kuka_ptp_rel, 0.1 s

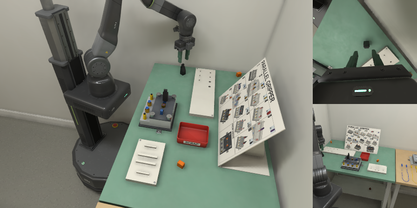R joints -49 32 88 0 61 75, 419 313 107, 0 -1 -100, 44 90 -1, 42. Torso joints 430. Base. Camera 773 -735 774, -33 65 -68, 89 45 -1

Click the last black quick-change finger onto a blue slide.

PTP_REL {A1 -0.05, A2 0.36, A3 0.05, A4 0.01, A5 -0.42, A6 0.04}
